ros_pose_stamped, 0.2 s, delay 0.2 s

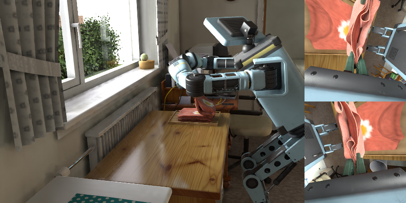R 439 -94 166, -47 14 -87, 88 -1 -48, 8. L 441 36 168, -47 -13 -87, -88 2 48, 7. Base. Camera 250 1783 586, 24 -94 -25, -97 -24 -5
right_pose: {position: {x: 0.4385, y: -0.0937, z: 0.1662}, orientation: {x: -0.698, y: -0.669, z: 0.126, w: 0.221}}
right_gripper: {position: 0.0078}
left_pose: {position: {x: 0.4405, y: 0.0361, z: 0.1676}, orientation: {x: 0.687, y: -0.681, z: -0.126, w: 0.221}}
left_gripper: {position: 0.0072}
base: {forward: 0.0000, left: 0.0000, turn_left: 0.000}

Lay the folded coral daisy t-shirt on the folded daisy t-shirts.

right_pose: {position: {x: 0.4603, y: -0.0936, z: 0.1451}, orientation: {x: -0.691, y: -0.660, z: 0.158, w: 0.249}}
right_gripper: {position: 0.0058}
left_pose: {position: {x: 0.4631, y: 0.0360, z: 0.1473}, orientation: {x: 0.682, y: -0.669, z: -0.156, w: 0.249}}
left_gripper: {position: 0.0059}
